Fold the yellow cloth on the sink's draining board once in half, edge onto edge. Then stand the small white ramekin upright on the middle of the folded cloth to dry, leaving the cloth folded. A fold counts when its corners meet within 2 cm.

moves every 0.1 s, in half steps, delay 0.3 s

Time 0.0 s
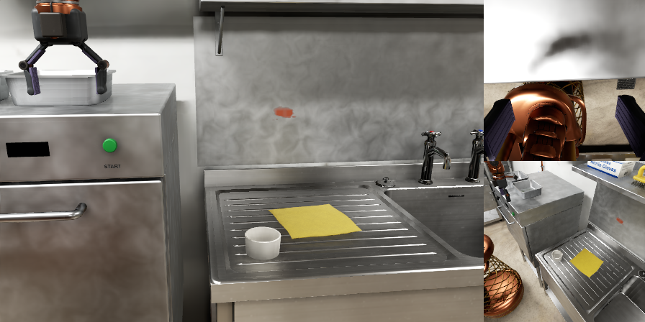C516 R428519428500600500599500511096e419461371

hold
R510500503
R526498505503502500492
R553498511507504501500
R579496516511506499489
R594496523514506498500
R599494522514506498492
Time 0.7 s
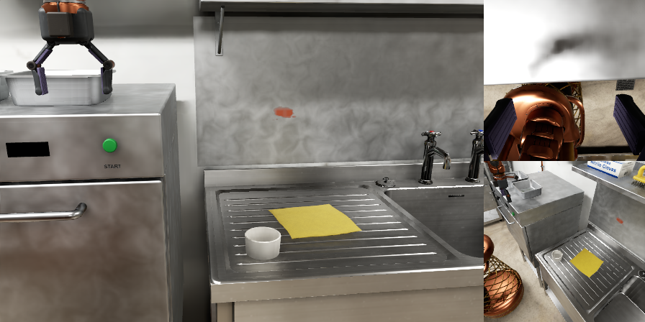C516 R432519429500600502599500510090e420461372

R599494522514508498500
R599494522515508497492
R598496524515508497500
R600500525515508497493
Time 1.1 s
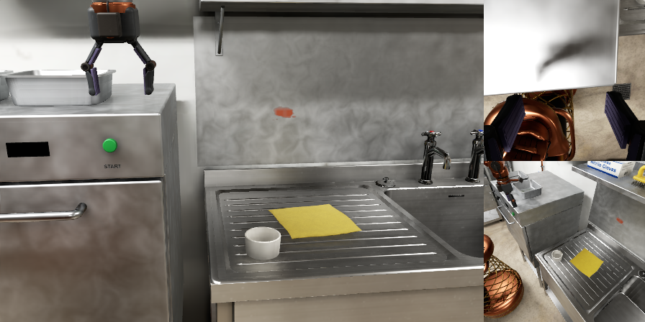C516 R452518433500599510600499505077e432462372

R598510531514506496500
R592518535515506497497
R587530541515508497500
R582542544515508497500
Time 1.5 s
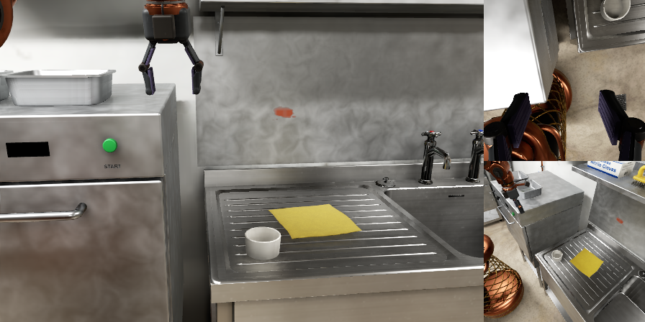C516 R473518439501598520600499500067e444465375

R573550550514506496500
R563558550514506496500
R557564553514506496500
R552568554512506497500
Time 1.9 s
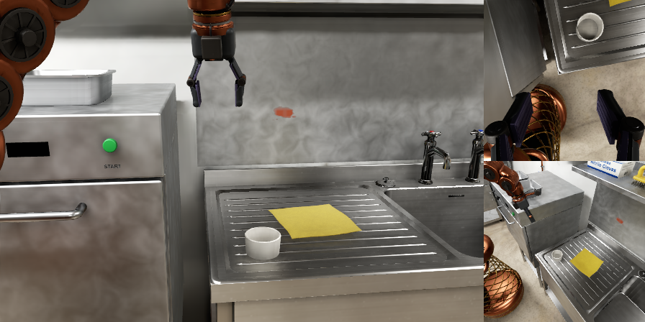C516 R492525447503596529600498495065e456471380

R549570554512506497500
R549570554514506498500
R548570553512506497500
R546572554512506497500
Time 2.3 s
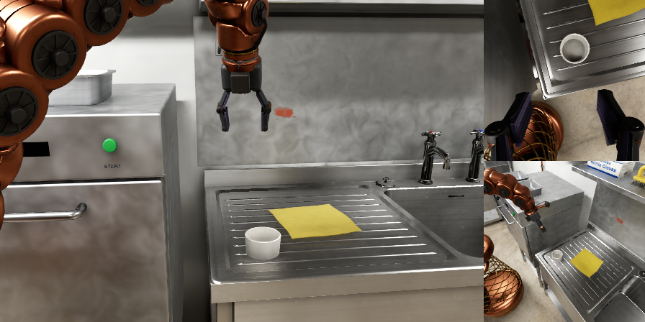C516 R504539459506593536600497491065e465479387

R546570554512506497500
R548572553512506497500
R548572556512506497500
R546570554512506497500
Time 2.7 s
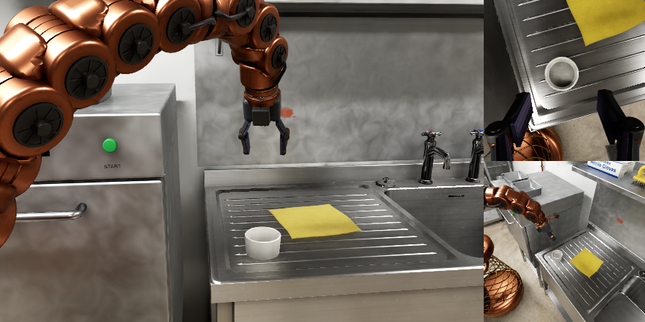C516 R514554470508590543599498486065e474489394

R548570556512506497500
R548568553512506497500
R546574554512506497500
R548570556514506496500
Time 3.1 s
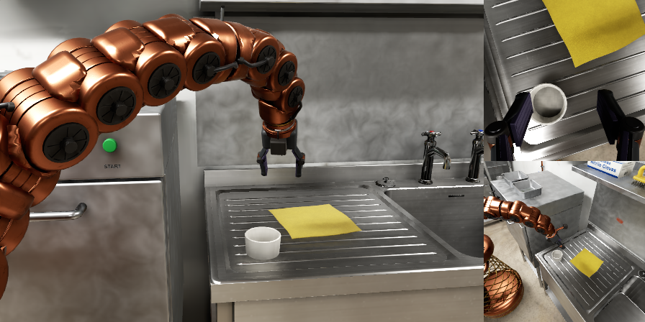C516 R526572483510586550598499482065e483506406

R549572554514506496500
R548572556512506497500
R546568554511506496500
R546566552511508496500e522580543
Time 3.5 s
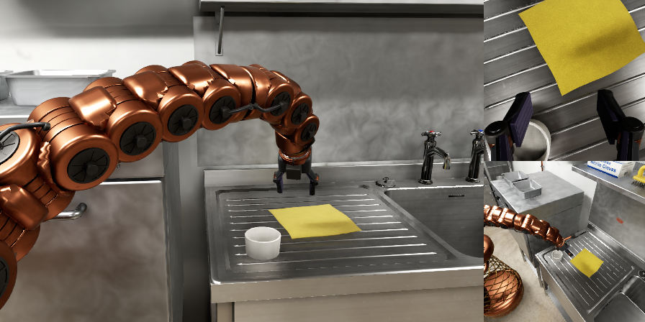C516 R537587494512582556598500479065e488523417

R538556543511506496500e527558527
R526538531510504497500e521536512
R513516516e509520505
R503504505
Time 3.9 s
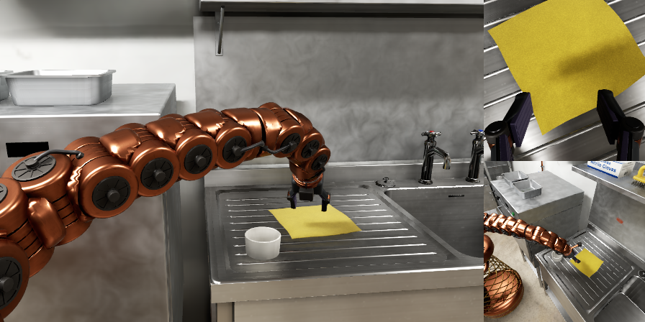C516 R545600504515579560597500475065e491538426

hold
R499500502
hold
hold
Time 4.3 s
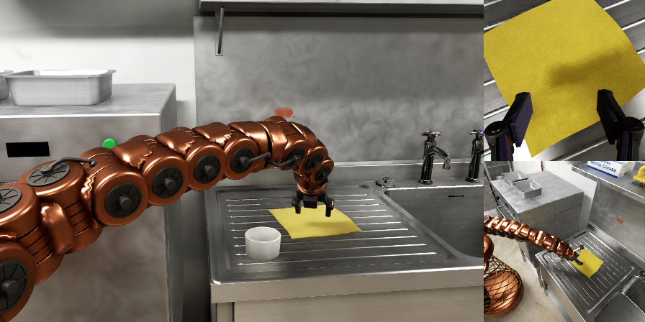C516 R548604507516577562597500474065e494544428

R503510505
R507524511
R510538516
R511540519
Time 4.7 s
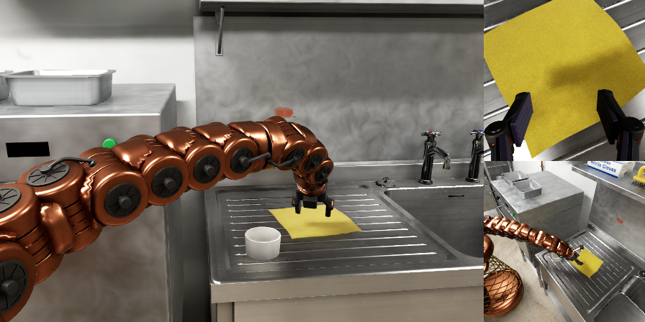C516 R548604507517577562597500474065e494544428

R507534513
R502528507
R502514501
R500512500
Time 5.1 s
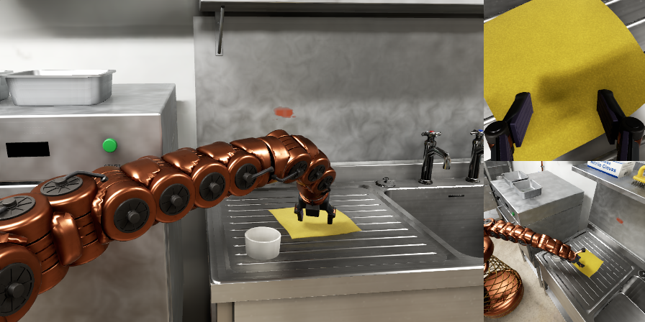C516 R550613511516577562597500474065e496555432

hold
hold
hold
R500504500
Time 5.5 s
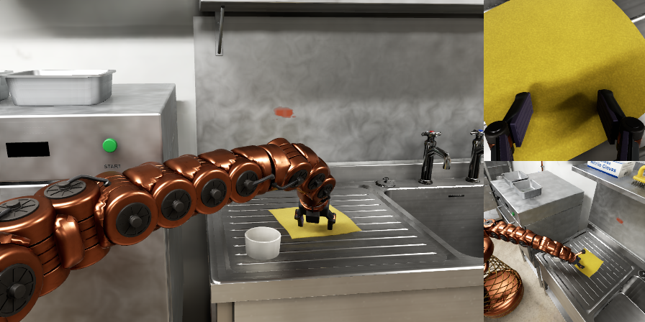C516 R550615511517577562597500474065e496556432

R500506500
R500506500
R500508500500500500497
R500508500500500500509
R499508502499500502500
